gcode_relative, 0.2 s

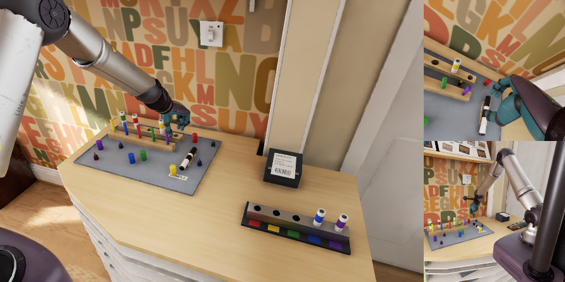R 689 -32 137, 1 -1 -100, 97 -23 1, 38, tips 15 20 125, 24 73 126, 6 73 125, -10 40 66, -21 39 59. Base. Camera 18 -400 643, 76 26 -59, 32 -95 0

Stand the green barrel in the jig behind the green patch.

G91 G1 X15.2 Y45.5 Z0.3 A-0.3 B0.2 C3.3 S38.5
